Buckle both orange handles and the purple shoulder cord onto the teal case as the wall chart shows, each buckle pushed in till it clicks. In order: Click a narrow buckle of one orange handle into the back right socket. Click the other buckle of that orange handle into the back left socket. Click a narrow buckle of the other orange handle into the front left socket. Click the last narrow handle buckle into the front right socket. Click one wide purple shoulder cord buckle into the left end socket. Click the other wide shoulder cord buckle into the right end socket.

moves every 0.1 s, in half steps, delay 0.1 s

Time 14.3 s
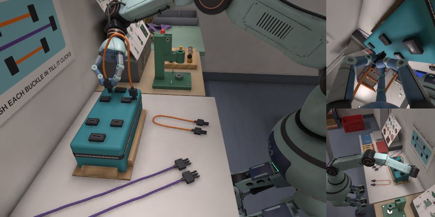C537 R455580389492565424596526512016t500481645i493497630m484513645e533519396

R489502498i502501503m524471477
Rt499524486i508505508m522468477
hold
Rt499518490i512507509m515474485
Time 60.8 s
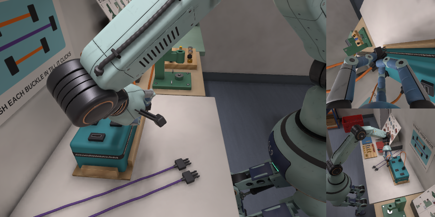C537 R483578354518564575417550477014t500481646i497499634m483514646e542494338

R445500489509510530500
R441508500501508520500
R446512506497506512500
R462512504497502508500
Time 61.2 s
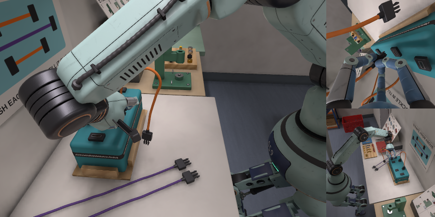C537 R471579353512563577406533487014t500481646i496497634m483513646e537501334

R480508501498500506500
hold
Rt501520490i500501501m517472484
hold
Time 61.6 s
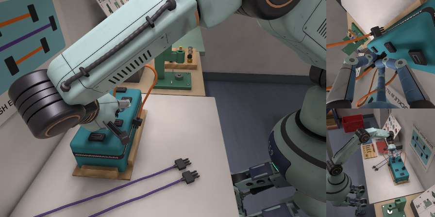C537 R467580353510564576405530487015t500481646i496497634m483513646e535505334

hold
hold
Rt501519490i501500501m517474485
Rt501519490m517475485
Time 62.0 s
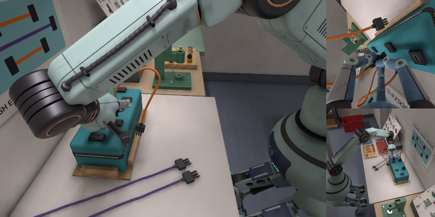C537 R467580353510564576405530487015t500481646i496498635m482512647e535505334

Rt501518491i502501501m517476486
Rt501518491i502501501m516476486
Rt501518491
hold
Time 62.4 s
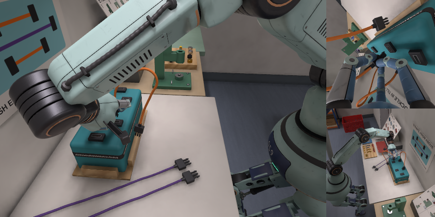C537 R467580353510564576405530487014t500481646i498499636m481512647e535505334

hold
Rt501519490i499499499m518476485
hold
Rt501519490i498499499m519476484
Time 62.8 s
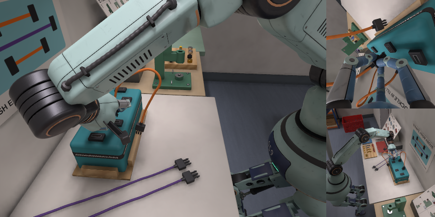C537 R467580353510564576405530487014t500481646i498499636m481512647e535505334

hold
hold
hold
hold
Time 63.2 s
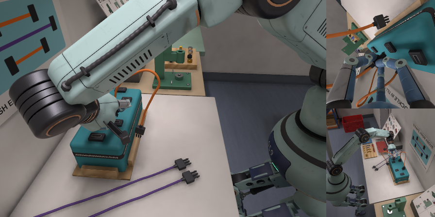C537 R467580353510564576405530487015t500481646i496498635m481512647e535505334

Rt501519491i501501501m519476485
Rt501518491m518476485
hold
hold
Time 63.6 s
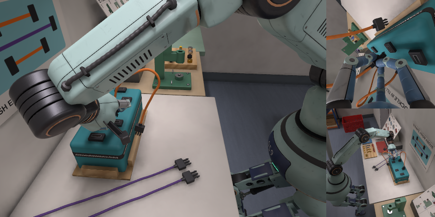C537 R467580353510564576405530487014t500481646i497498636m481512647e535505334

Rt501518491i501501500m517477486
hold
hold
Rt501519491i500499500m519476485
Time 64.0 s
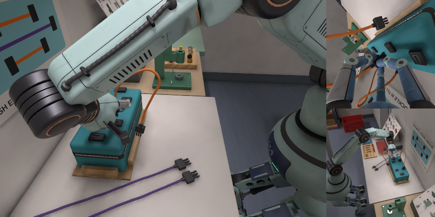C537 R467580353510564576405530487014t500481646i498499636m481512647e535505334

Rt501519490i498499499m520476484
Rt501520490i498498499
R500502500499498497500
R498508499498490492500t501519490i501500500
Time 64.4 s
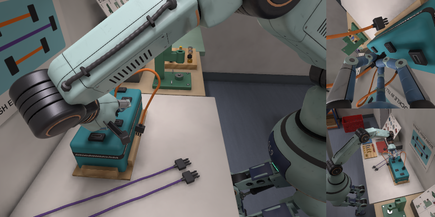C537 R467580353510564576406530487015t500481646i496498635m481512647e535505334

R499512497497484486500t501518491i501501501m519476485
R500514496496482483500
R498514496497484486500
R498512499497490493500
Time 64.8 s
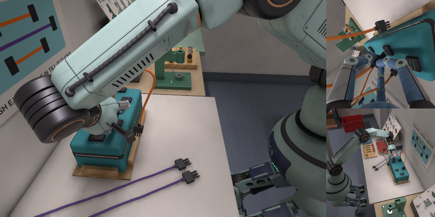C537 R467583352508565576411539476014t500481646i497498635m481512647e535505334

R500512500t501518491i501500500m518477485
R502510501
R500510500
hold
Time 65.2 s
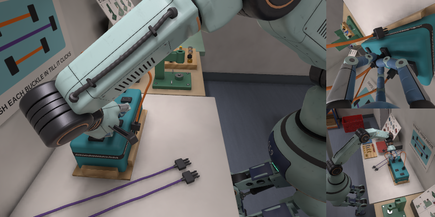C537 R467585352507566575413540473014t500481646i498499636m481512647e535505334

Rt501519490i499500499m520476484
hold
hold
hold
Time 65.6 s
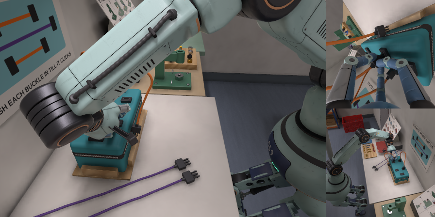C537 R467586352507566575413540473014t500481646i497499635m481512647e535505334

Rt501520490i499499500m521475483
R499504502496500500500
R500506500490500501500
R500508500482500503500
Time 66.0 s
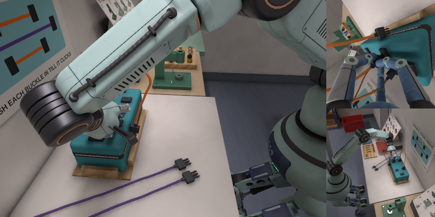C537 R467586352507567574412540472015t500481646i496498635m481512647e535505334

R501508503475500503500t501519490m520476484
R501508503470500502500t501519491i501501501m519476485
R499508502472500503500
R499512502480500501500t501518491i502501501m519477485
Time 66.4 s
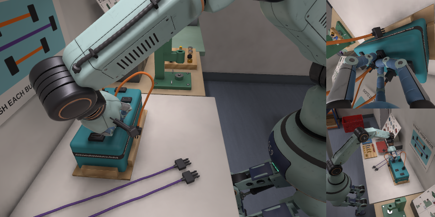C537 R467587352506580560412532466015t500481646i496498635m480511647e537500338

R500516500488500500500
R499518502t501518491m519479486
R501522503t501521490i499499499m521479485
R501524503t501524487i496498497m524478482
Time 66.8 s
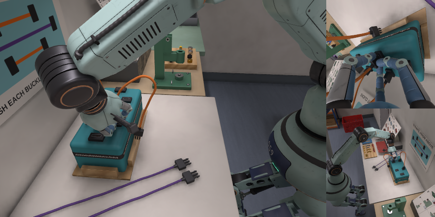C537 R467589352505583555412529464015t500479647i498499636m479509646e538498341

R500522500t501525486i495497496m526478481
R500524500t500524487m531485481
R499526502t500524487m532484480
R500500500498500499500t500525487m533483479
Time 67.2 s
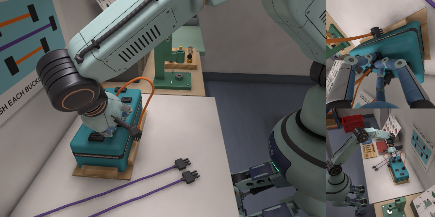C537 R467590352505583555411529464017t500481646i494497632m480511646e537499341

Ri498499499
Ri497497497m530480479
hold
hold
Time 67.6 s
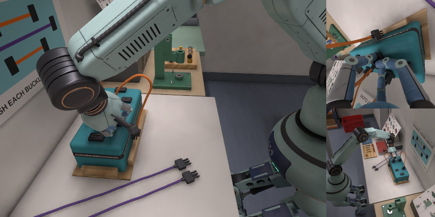C537 R467589352505583555412529464015t500481646i495498633m482513646e538498341

hold
hold
hold
R499502497t500523487m528479480
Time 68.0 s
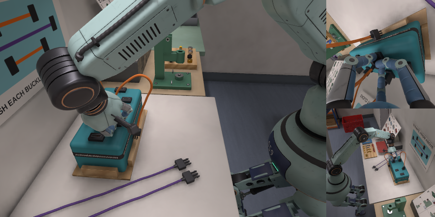C537 R467589352505583555411529464015t500481646i495498633m482513646e538498341

R499500497
R499498497
Rt500522488i496497497m527479481
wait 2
Rt500512495i498499498m514488492
R498498499t500500499i500499500m501500500
Rt500498500i502501500m498501500
R498498499t500496500i504502501m497502500
Rt500491500i517510506m492504499
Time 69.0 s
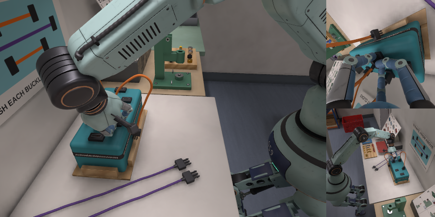C537 R467589352505584555412529464017t500479646i495498634m481514647e538498341

Rt500489500i522512510m491503500
Rt500493500i522513510m495500500
Rt500498500i516509507
R499498497i510506504
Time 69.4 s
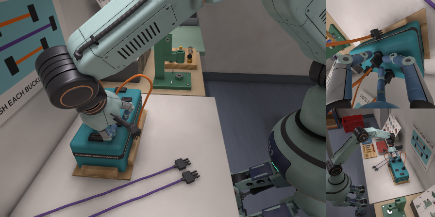C537 R467589352505584555412529463039t500469646i517510643m473516646e538498341

R499494494i506503502
R501488484497498501500i507504502
R505480470496494502500i506503502
R512480463494486501500i503501501
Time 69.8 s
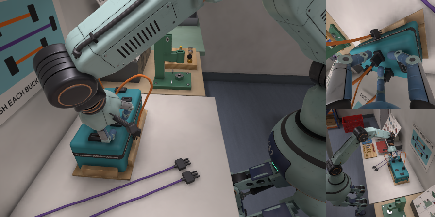C537 R467587350505584554412529463043t500469646i524514646m474515646e539497340

R517488463489478498500
R522498466480466494500i499500500
R526504467472454492500
R531504470469448492500i499500500
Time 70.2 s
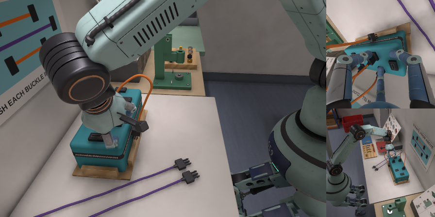C537 R470585342497588546420526446045t500469646i527515647m474515646e545490340

R532504473469446497500
R532504476470444502500
R532504480471444508500
R535508482475442513500
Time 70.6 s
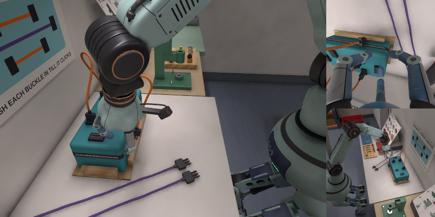C537 R477586335485596522450512414045t500470646i526515647m474515646e555479346

R538516489480442516500
R543528496484442521500
R545542508489444524500
R545554522502448527500
